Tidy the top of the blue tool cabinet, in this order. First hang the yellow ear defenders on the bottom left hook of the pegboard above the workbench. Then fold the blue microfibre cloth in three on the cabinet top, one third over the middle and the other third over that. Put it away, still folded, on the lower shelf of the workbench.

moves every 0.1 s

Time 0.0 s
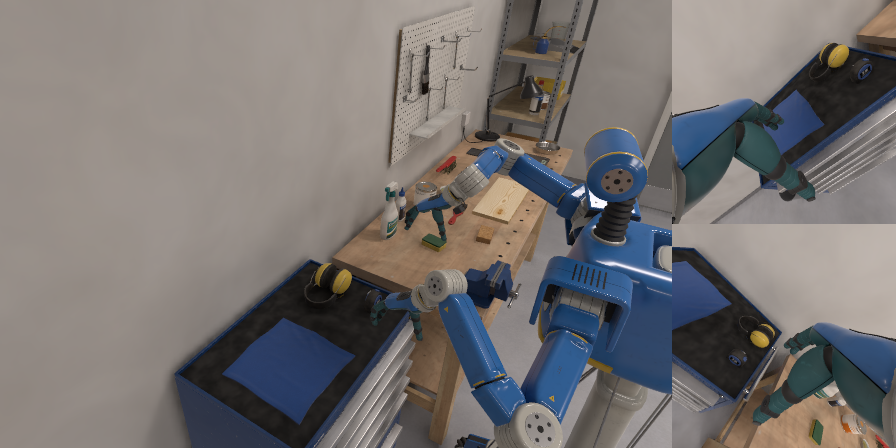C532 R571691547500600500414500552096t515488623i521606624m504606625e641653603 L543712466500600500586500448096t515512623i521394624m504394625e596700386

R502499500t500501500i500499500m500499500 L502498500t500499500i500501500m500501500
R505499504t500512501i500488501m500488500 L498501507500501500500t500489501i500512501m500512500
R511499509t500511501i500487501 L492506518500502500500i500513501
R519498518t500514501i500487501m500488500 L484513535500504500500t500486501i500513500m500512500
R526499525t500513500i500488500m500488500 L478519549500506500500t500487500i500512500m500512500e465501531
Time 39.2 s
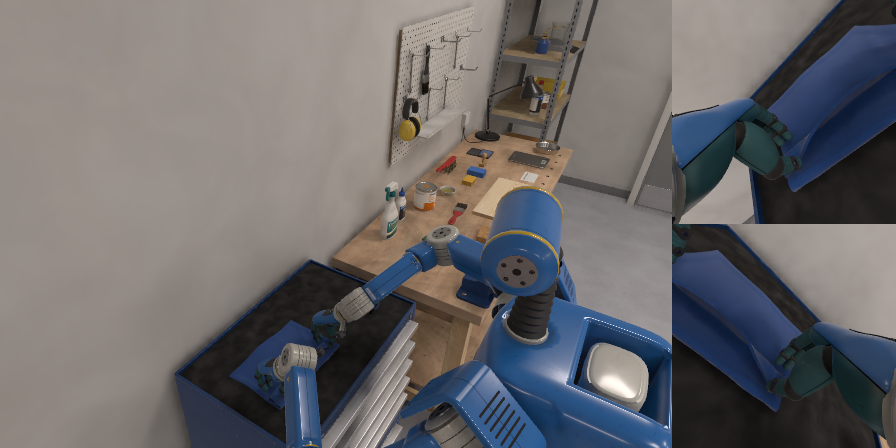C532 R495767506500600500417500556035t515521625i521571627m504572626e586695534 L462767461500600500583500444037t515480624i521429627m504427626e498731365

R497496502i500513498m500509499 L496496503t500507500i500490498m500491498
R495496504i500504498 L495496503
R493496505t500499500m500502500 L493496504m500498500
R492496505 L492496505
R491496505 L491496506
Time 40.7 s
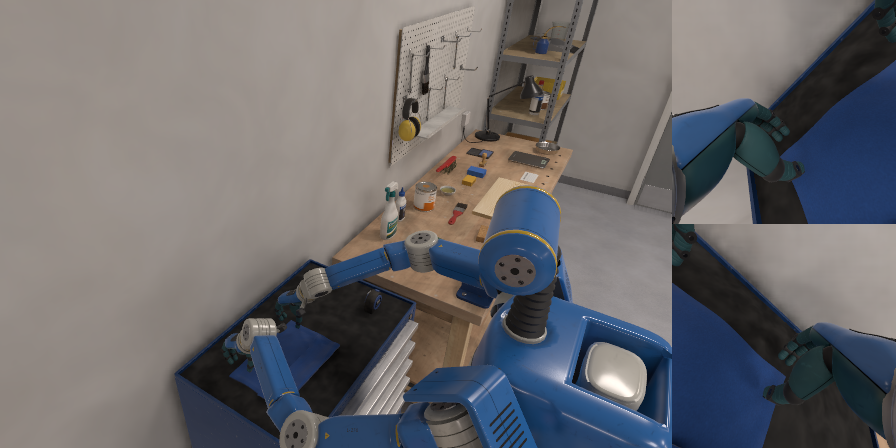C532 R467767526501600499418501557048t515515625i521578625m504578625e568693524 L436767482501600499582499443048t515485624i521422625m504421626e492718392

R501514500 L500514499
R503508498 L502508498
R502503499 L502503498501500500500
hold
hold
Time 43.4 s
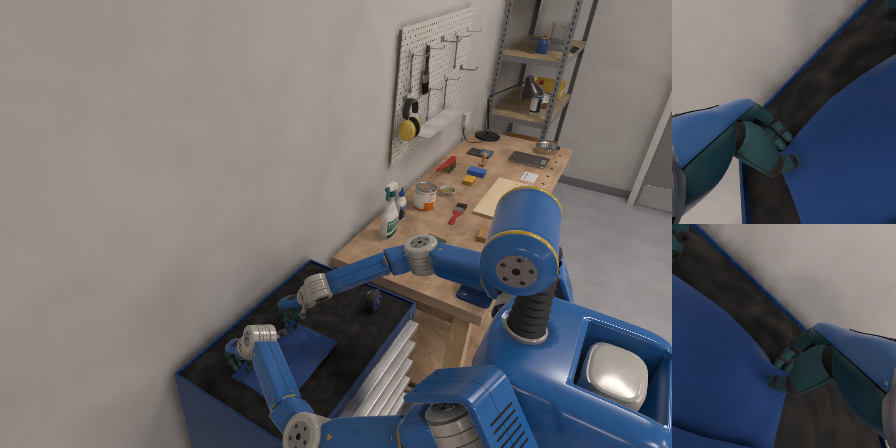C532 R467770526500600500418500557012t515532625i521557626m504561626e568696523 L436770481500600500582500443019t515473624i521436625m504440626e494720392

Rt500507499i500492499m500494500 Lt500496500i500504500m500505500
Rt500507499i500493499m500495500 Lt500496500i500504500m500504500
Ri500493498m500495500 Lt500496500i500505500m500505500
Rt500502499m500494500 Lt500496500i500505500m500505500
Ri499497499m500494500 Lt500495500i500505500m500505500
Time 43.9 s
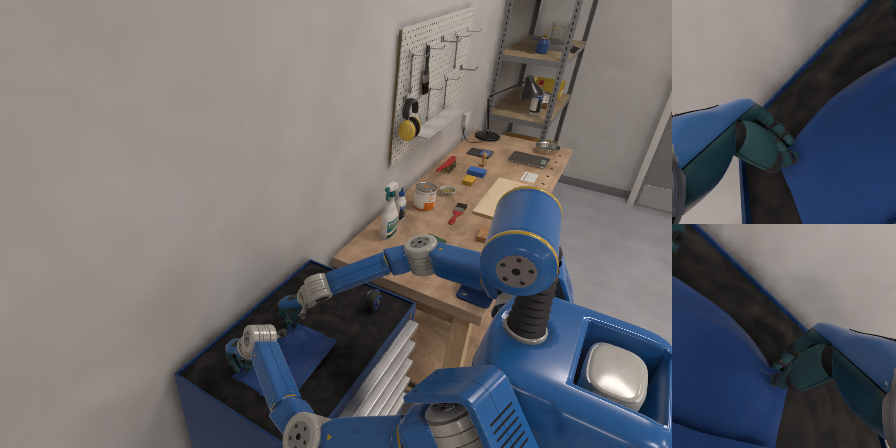C532 R467770526500600500418500557004t515534625i522552626m504554626e568696523 L436770481500600500582500443007t515467624i521443625m504448625e494720392

Rm500494499 Lt500495500i500505500m500505500
Rt501506499m500498499 Lt500495500i500505500m500504500
Rt501510498i499495498m500498498 Lt500495500i500506500m500503500
Rt502515496i499492497m501497498 Lt500495500i500506499
Rt502515495i499491496 Lt500495500
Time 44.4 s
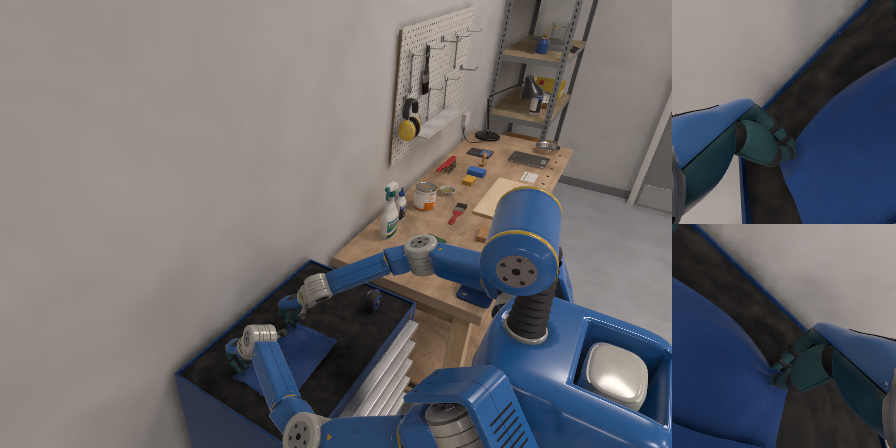C532 R467770526500600500418500557003t514534625i521552626m504552626e568696523 L436770481500600500582500443000t515461625i521450626m504453626e494720392

Rm501495498 Lt500494500i500504499
Lt500493499
Ri499491497 Lt500494499i500502499
Lt501492497i499506498m500503498
Lt501489496i499509497m500504498
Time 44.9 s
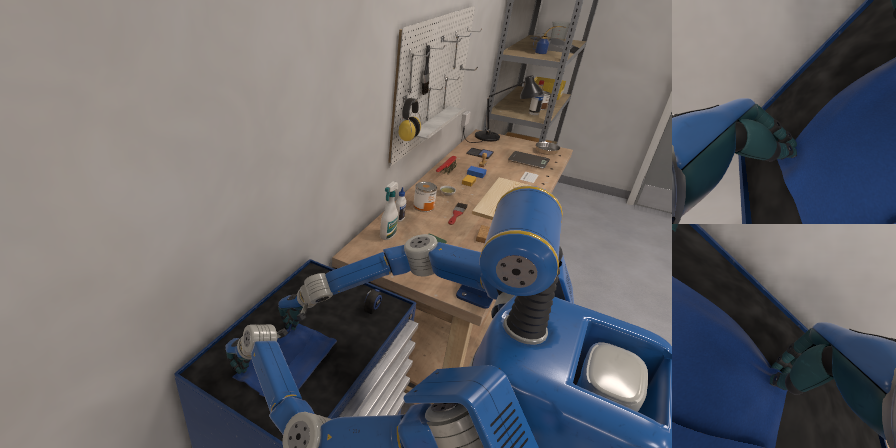C532 R467770526500600500418500557002t515534625i521551626m505551626e568696523 L436770481500600500582500443000t515459626i522449626m504452626e494720392

Lt501487495i498510496m501505497
hold
hold
hold
L501488499t501492497i500506498m500500499
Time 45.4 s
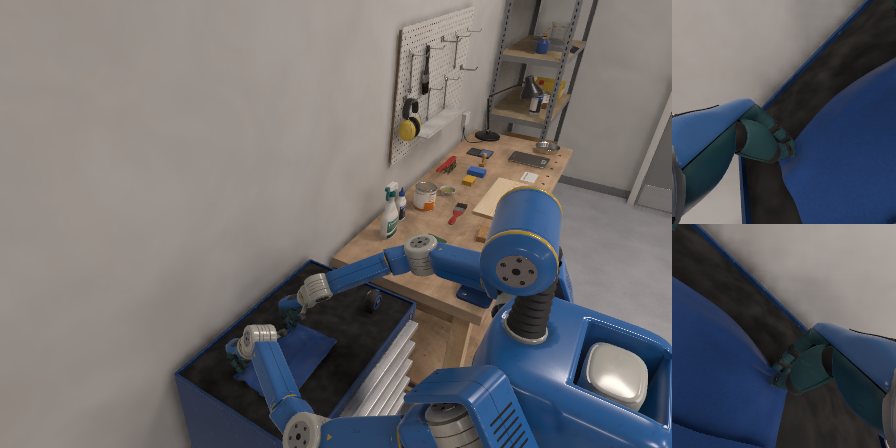C532 R467770526500600500418500557002t515534625i521551626m505551626e568696523 L436770481500600500582500443000t514458625i521450626m505454625e494720392

L501479499t501506500i501492501m499485503e493491499
L500480499t500522500i501480501m499471502
Lt500527500i501473500m500475501
Li500478498m500486498
Li499487498m500491498
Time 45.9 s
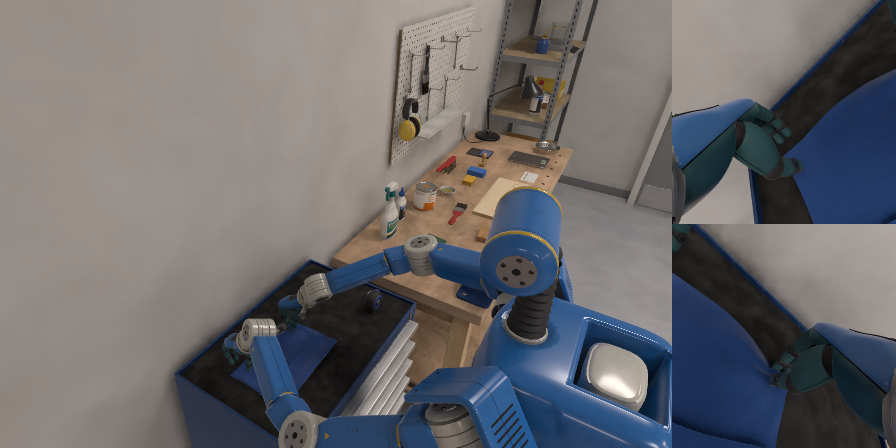C532 R467770526500600500418500557002t515534625i521551626m505551626e568696523 L436765481500600500582500443043t515483625i522424626m504426626e492717391

Li499495499
hold
hold
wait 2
L503506499
L504512499
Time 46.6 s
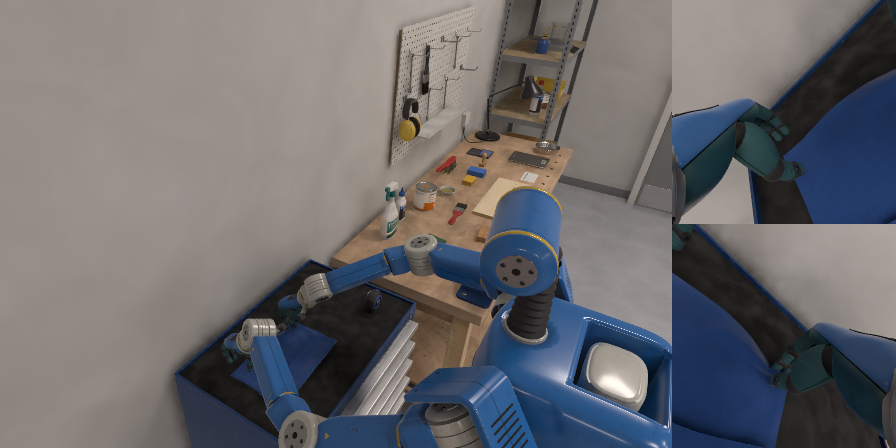C532 R467770526500600500418500557002t515534625i521551626m505551626e568696523 L436765481500600500582500443049t515485624i521421625m504421625e492718391

L503515499
L501511499
L501507499
hold
hold
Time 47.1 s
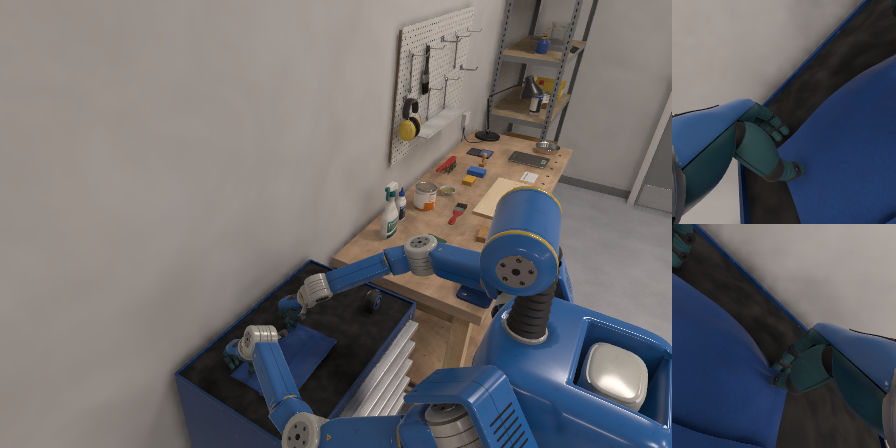C532 R467770526500600500418500557002t515534625i521551626m505551626e568696523 L436771481500600500582500443049t515485624i521421625m504421625e493719391

Lt501501500
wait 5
Lt500495500i500505500m500505500
hold
Lt500495500i500505500m500505500
Lt500495500i500505500m500505500
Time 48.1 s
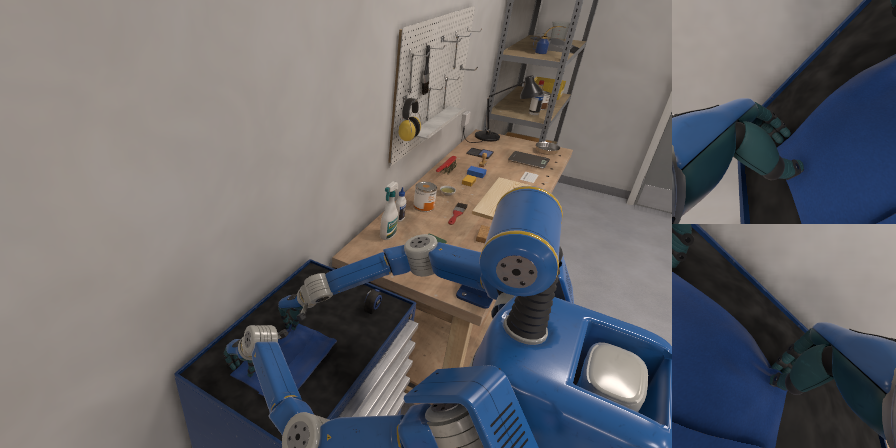C532 R467770526500600500418500557002t515534625i521551626m505551626e568696523 L436771481500600500582500443041t515482625i521426625m504426625e493719391

Li500505500m500505500
Lt500496500i500505500m500505500
Lt500495500i500505500m500505500
Lt500495500i500505500m500505500
Lt500495500i500505500m500505500
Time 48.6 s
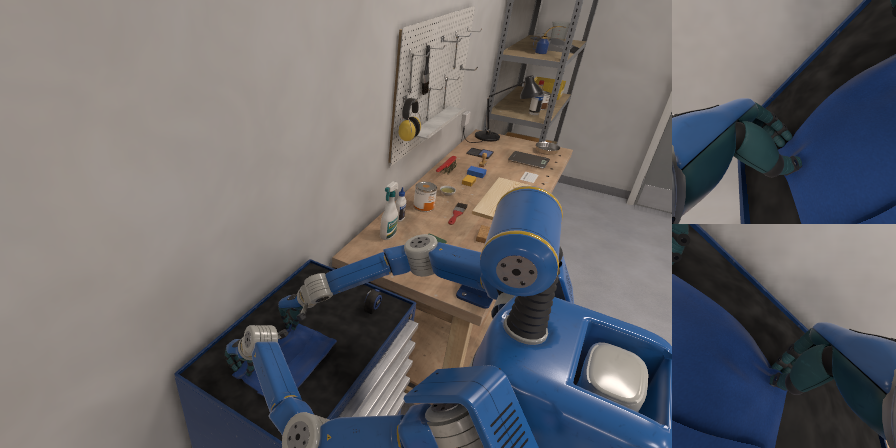C532 R467770526500600500418500557002t515534625i521551626m505551626e568696523 L437771481500600500582500443027t515476625i521434625m504434625e493719391

Lt500494500i500505500m500505500
Lt500494500i500505500m500505500
Lt500494500i500505500m500505500
Lt500494500i500505500m500505500
Lt500494500i500505500m500505500
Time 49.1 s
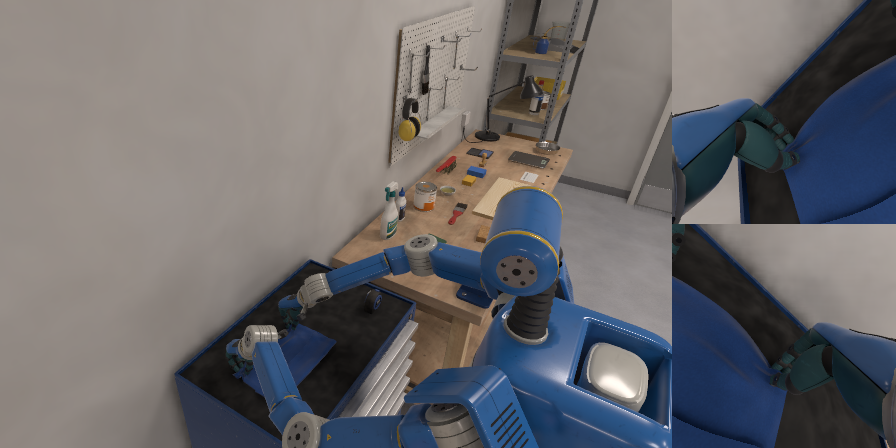C532 R467770526500600500418500557002t515534625i521551626m505551626e568696523 L437771481500600500582500443013t515469625i521441626m504441626e493719391

Lt500493500i500506500m500506500
Lt500493500i500506500m500506500
Lt500493499i500506499m500506499
Lt500491499i500507499m500507499
Lt500496498i500507498m500507499
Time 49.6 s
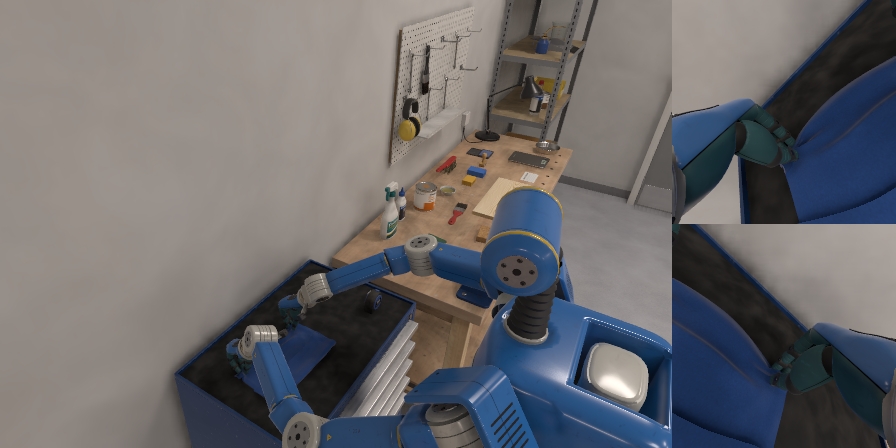C532 R467770526500600500418500557002t515534625i521551626m505551626e568696523 L437770481500600500582500443004t515465626i521446626m504447626e493719391

Lt500496499i500508498m500507499
Lt500489497i499505498m500503498
Lt500484496i499507497m501503497
Lt501480495i499508497m501504497
hold
Lt501481494
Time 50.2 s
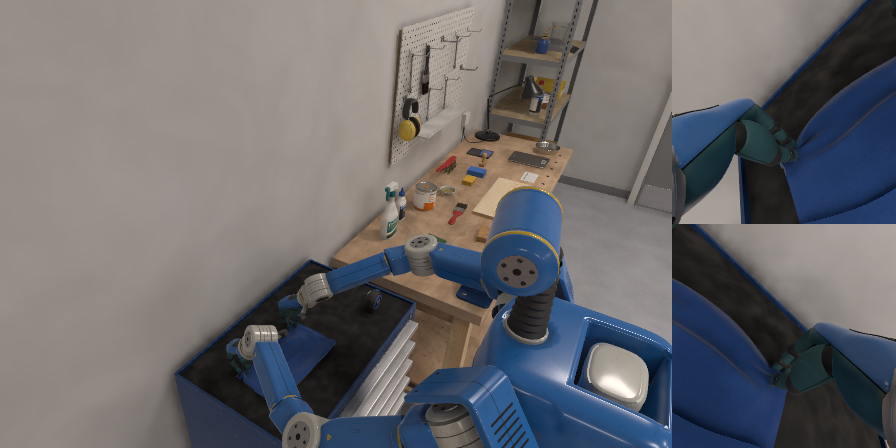C532 R467770526500600500418500557002t515534625i521551626m505551626e568696523 L437770481500600500582500443000t515465626i522451625m504449626e493719391

Lt501481494i499508497m500506497
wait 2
R502492498 L502494498
R504485497 L504486496t501481494
R509476494 L508477493
R514472490 L513471490
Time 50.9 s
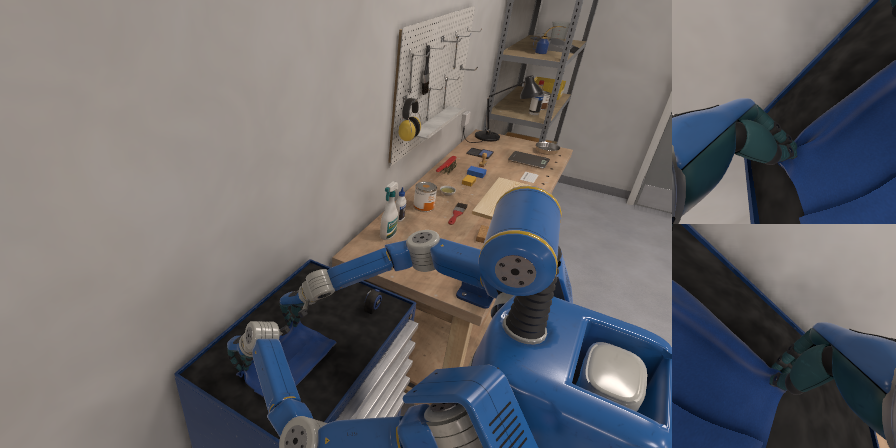C532 R469765525500600500418500557002t515534625i521551626m505551626e569693525 L438765480500600500582500443000t515461625i521454624m503449626e492719389

R520472486 L519471486
R524476483 L524475484
R528484481 L527483481
R529490480 L528489481
R530499479 L529498480
